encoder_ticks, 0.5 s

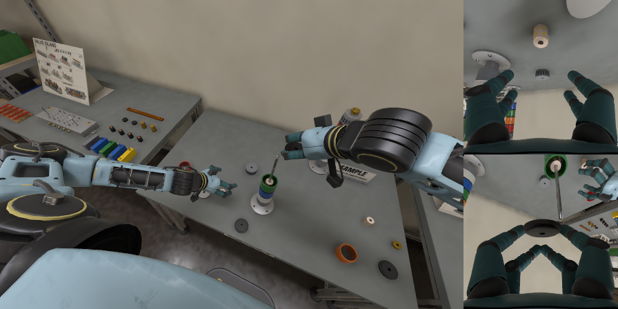R joints 81 39 -74 125 59 -71 -45, 471 5 379, 52 45 -73, -66 75 -1, 49, tips 18 -30 131, 19 35 131, -19 6 131, -19 -6 131. L joints 36 71 -82 122 8 -34 -27, 435 206 105, 61 -29 -73, 43 90 0, 81, tips 18 48 131, 19 -48 131, -19 -48 131, -19 48 131. Torso joints 757. Base. Camera 123 32 712, 57 26 -78, 41 -91 0
2967,2494,1204,3469,2724,1243,1537,49,18,-30,131,19,35,131,-19,6,131,-19,-6,131,2460,2858,1116,3437,2136,1658,1741,81,18,48,131,19,-48,131,-19,-48,131,-19,48,131,757,0,0,2048

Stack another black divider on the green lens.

2956,2420,1178,3451,2667,1234,1588,33,18,-24,130,18,25,130,-19,-1,127,-19,2,127,2460,2858,1116,3437,2137,1658,1741,80,18,48,131,19,-48,130,-19,-47,131,-19,47,131,757,0,0,2048
